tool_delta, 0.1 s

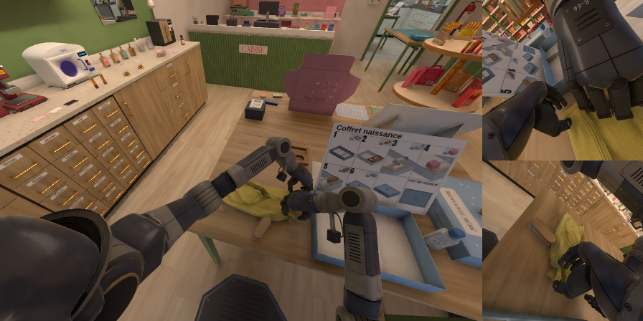R 191 574 250, 3 100 6, -89 0 46, 34, tips 15 22 124, 21 71 125, 4 71 125, -13 71 121, -28 74 109. L 230 581 352, -1 100 -6, -97 0 26, 25, tips 15 -27 124, 21 -67 125, 4 -67 125, -13 -68 121, -28 -70 109. Base. Head 14 48. Camera 620, 0 74 67, 100 0 0

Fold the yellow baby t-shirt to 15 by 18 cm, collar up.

R499501513501500500500t500500500i500500500m500500500r500500500l500500500 L500500510500501501500t500500500i500500500m500500500r500500500l500500500 B500500500
